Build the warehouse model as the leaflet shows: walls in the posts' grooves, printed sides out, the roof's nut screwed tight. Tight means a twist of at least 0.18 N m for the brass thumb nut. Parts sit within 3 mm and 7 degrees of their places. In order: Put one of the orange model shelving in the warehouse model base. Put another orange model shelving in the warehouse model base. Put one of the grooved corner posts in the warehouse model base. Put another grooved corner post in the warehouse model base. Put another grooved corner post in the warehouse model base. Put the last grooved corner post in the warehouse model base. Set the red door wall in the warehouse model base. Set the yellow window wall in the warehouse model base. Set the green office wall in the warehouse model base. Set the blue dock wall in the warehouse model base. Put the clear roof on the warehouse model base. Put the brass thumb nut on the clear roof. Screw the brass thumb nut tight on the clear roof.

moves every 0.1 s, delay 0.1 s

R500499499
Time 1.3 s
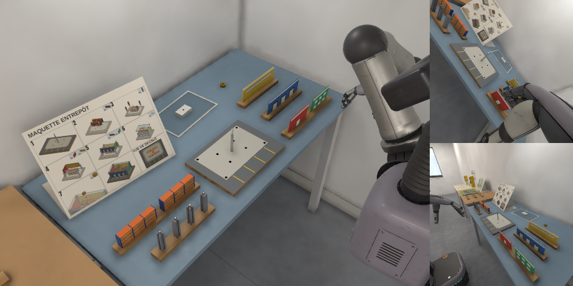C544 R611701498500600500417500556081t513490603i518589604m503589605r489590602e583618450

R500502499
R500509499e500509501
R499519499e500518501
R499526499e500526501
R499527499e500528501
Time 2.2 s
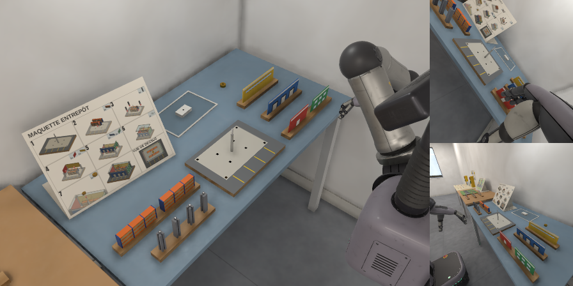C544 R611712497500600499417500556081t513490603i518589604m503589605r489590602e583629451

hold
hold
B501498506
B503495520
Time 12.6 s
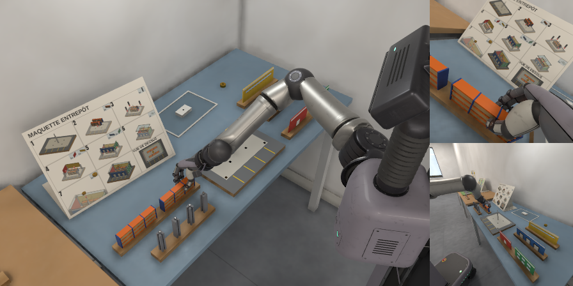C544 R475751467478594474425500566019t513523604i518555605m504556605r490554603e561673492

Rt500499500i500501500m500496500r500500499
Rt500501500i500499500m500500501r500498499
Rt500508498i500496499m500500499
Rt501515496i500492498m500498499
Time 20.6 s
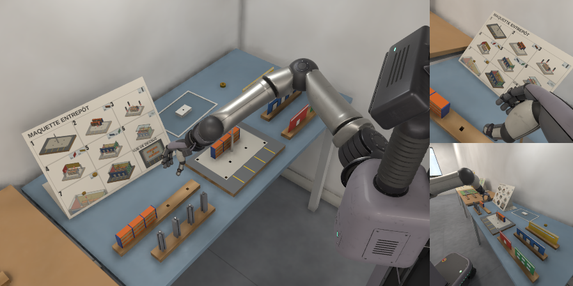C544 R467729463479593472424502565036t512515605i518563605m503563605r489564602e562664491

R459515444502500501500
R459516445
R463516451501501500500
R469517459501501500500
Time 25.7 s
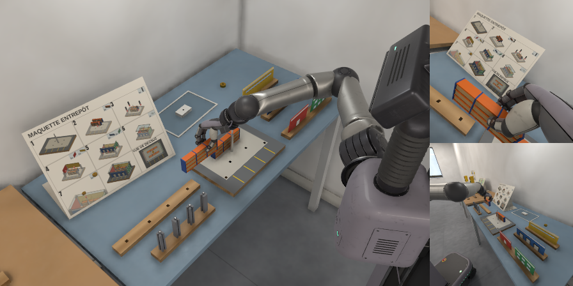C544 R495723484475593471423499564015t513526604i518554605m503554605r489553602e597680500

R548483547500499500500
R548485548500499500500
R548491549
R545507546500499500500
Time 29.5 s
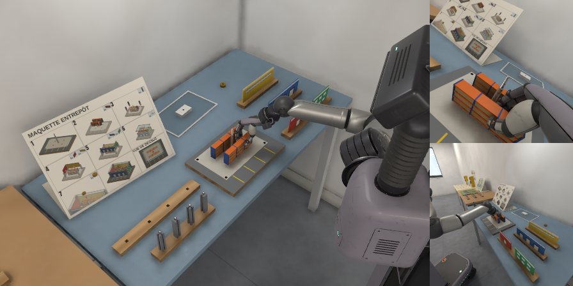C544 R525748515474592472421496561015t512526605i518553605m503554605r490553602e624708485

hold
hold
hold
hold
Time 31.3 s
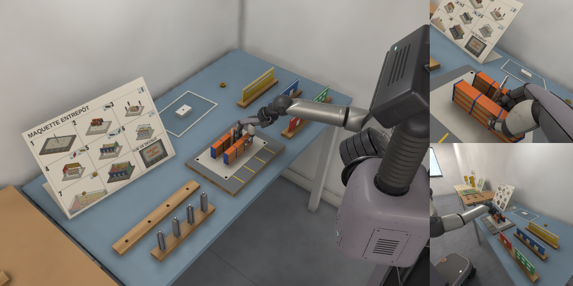C544 R525749515476592469422501562015t512526605i518554605m503554605r489553601e623707487

R500503499
R500503499r500499500
R499503499
R499503499
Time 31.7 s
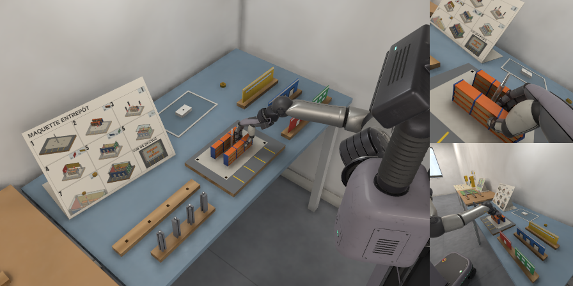C544 R525750515476592469422501562015t512526604i518554605m503554605r489554602e623707487

R499503499
hold
R500501499
hold
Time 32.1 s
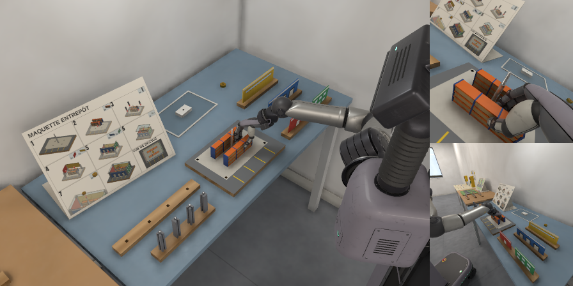C544 R524751515476592469422501562016t512526604i518554605m503554605r489554602e623707487

hold
R500500499t500509497i500495498m500498499
Rt500501500i500499500m500499500r500499500
R499499499t500499500i500501500m500501500r500501500
R499498499t500498500i500503500m500503500r500503500
R499495498t500497500i500504500m500504500r500505500
R499491498t500494500i500506500m500506500r500507500
R500481498i500504500m500504500r500504500
R500470498e502498500
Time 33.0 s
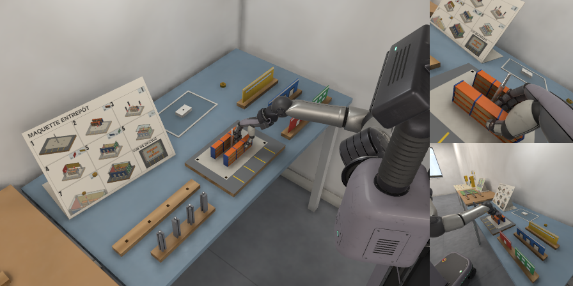C544 R524750514476592469422501562025t512521605i518559605m503559606r489559602e623707487

R500455498e500496502
R499444498e496493505
R497436496e494489508
R495435491501500499500e490486511
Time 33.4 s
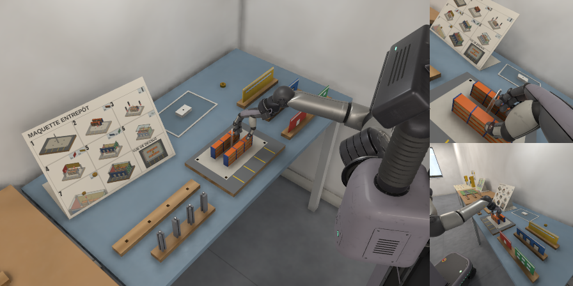C544 R524737514476592469422501562030t512518605i518561605m503561606r489561602e623706487

R486446477503500498500
R478461461504501496500
R471481448506501495500
R469496442506501494500
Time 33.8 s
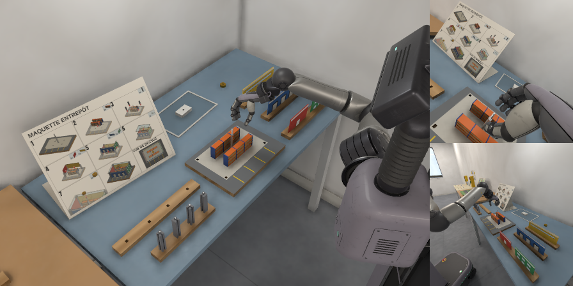C544 R521719508478593471422501563030t512518605i518561605m503561606r489561602e620700491

R469507441507500494500
R469512441507500494500
R468513441507501495500
R467513440507501495500
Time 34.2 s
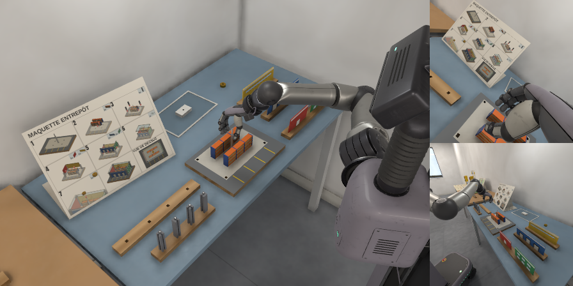C544 R511719490484597479423501563030t512518605i518561605m503561606r489561602e610690497

R467513440507501495500
R468513440507501495500
R468513441507501495500
R467513440506501495500
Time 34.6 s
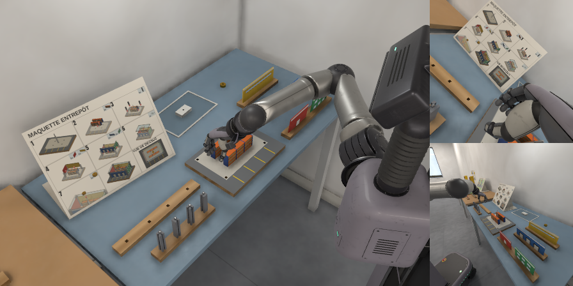C544 R500724471490599487424501564030t512518605i518561605m503561606r489561602e587672500

R467512440506500495500
R467513440506500495500
R471514445506500495500
R476516454505500496500
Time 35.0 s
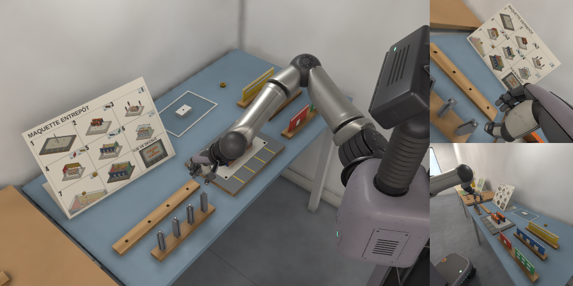C544 R489728452497600495424501565030t512518605i518561605m503561606r489561602e560659489

R484518468503500498500
R492518482502500499500
R498513492
hold
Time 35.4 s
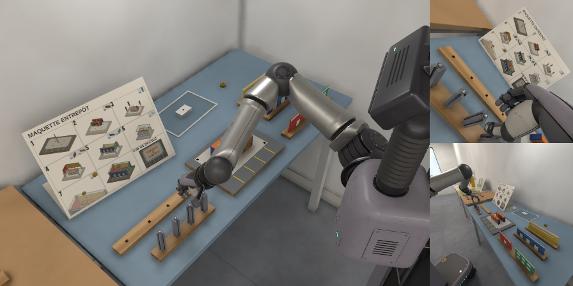C544 R482734439501600499424501566030t512518605i518561605m503561606r489561602e545658477

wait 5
R501499499
hold
hold
Rt500499500i499501500m500499499
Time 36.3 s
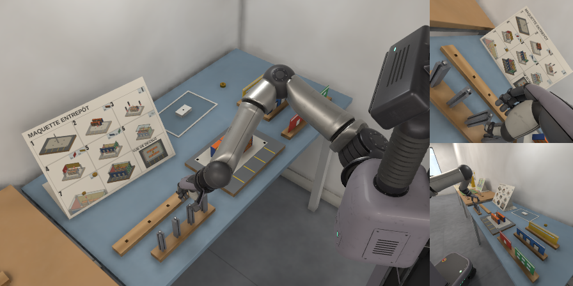C544 R483736439501600500424501566030t512518605i518561605m503561606r489561602e544659476

Rt500493501i498508502m501492495r500496498
Rt500483501i497518501m501480481r501484489
Rt500476499i496523498m502479469r502475473
Rt501479498i497519497m502486467r502479462
Rm502496479r501491469
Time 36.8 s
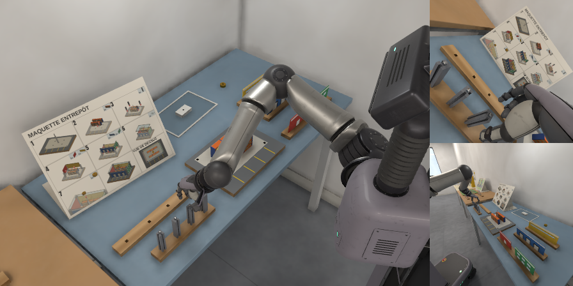C544 R483736439501600500424501566045t512502606i515578606m504541586r490543589e544659476

Ri499504499m500500490r501498482
Rm500500496r500500493
hold
Rt500512501i500492501
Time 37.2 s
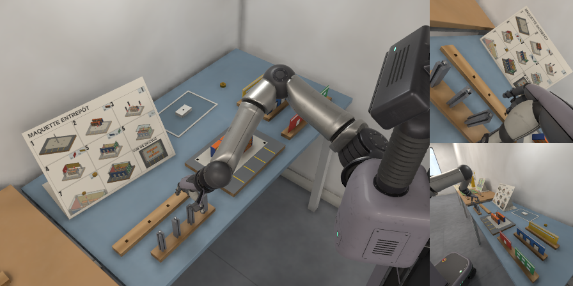C544 R483736439501600500424501566060t513490603i513589604m505537564r492533557e544659476

R501500499t500516501i500489501m500500499
R501504499t500514501i500488501
R501510499t500512500i500487500
R500514498t500505500i500487500e495510499
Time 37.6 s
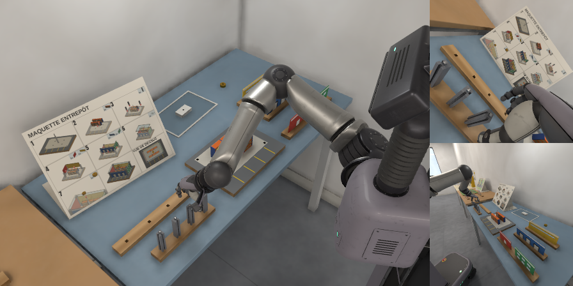C544 R483736439501600500424501566041t513504605i513578605m505537563r491534556e544659476

R500517498t500505500i500495500
R500516499t500503500i500496500
R500515499
R500510499t500503500i500497500
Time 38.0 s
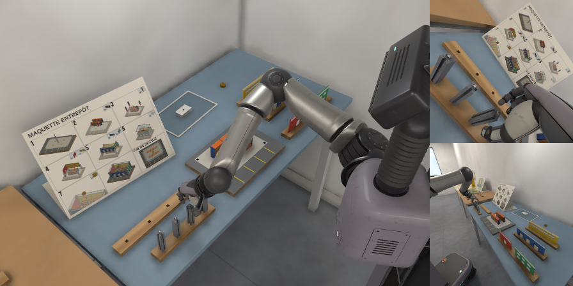C544 R483742439501600500425501566028t513511605i513567605m505537562r491534556e542662476

Rt500507499i500492499m500500499r500500499
R501502499t500501500i500499500m500499500
Rm500500501
Rm500500501
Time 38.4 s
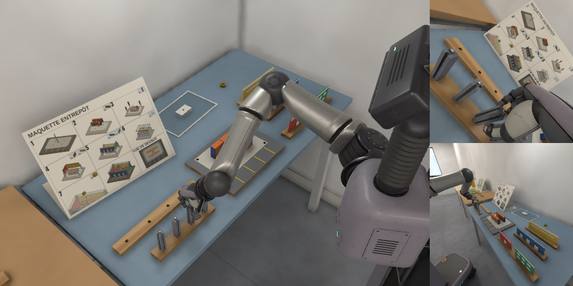C544 R483744439501600500424501566021t513515604i513562605m505536562r491534555e542664475

hold
Rt500505500i500496500
R500499499t500506500i500495500
Rt500506500i500495500
Rt500505500i500495500
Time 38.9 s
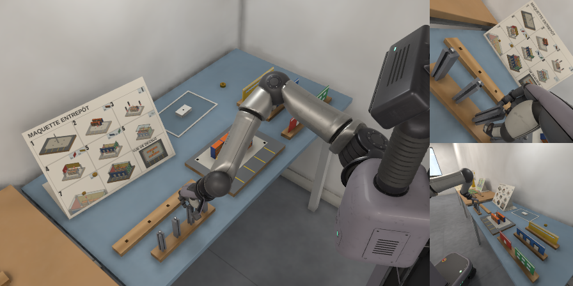C544 R483744439501600500424501566019t513517605i513561605m505537563r491533555e542664475

Rt500505500i500495500
Rt500505500i500495500
Rt500505500i500495500
Rt500505500i500495500
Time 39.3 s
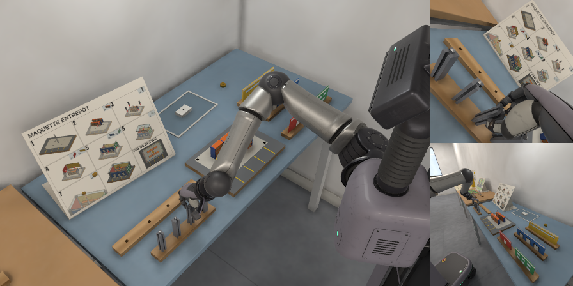C544 R482744439501600500424501566010t513523605i513555605m505537563r491533555e541664475

Rt499505500i500495500
Rt500501499i500498499
Rt500505498i501495498m500500499
Rt501510497i502491497m500500497r500500498
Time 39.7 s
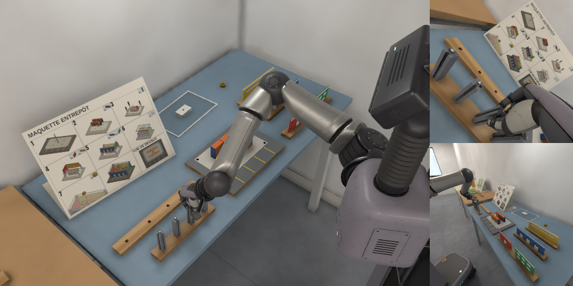C544 R482744439501600500424501565005t513526605i513552606m505537563r491533555e541664475

R501498499t501511497i501491497
R501493499i501491497m500500497r500500497
R500485498m500500497
R500474498r500500498
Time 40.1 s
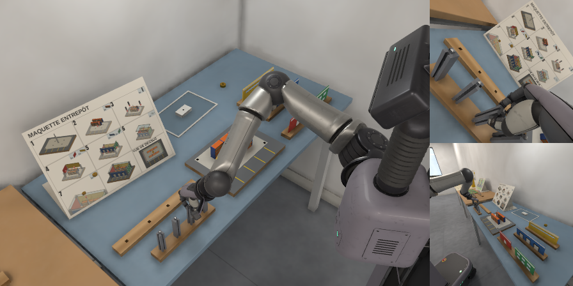C544 R483744439501600500424501565004t513527604i513551605m505537560r491534553e542663476

R500463498m500500497r500500498
R500449499e514479506
R501438501m500500497r500501498e519476508
R503433508e525475511
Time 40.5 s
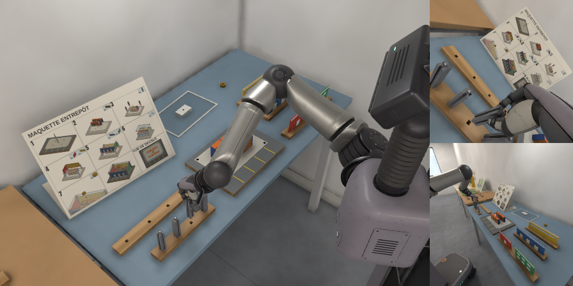C544 R482733438501600500424501565004t513527604i513551605m506537556r491534550e544658476

R507435517e530479515
R512449533m500501498r500501498e538489524
R517465547e545501531
R522483558e550513535
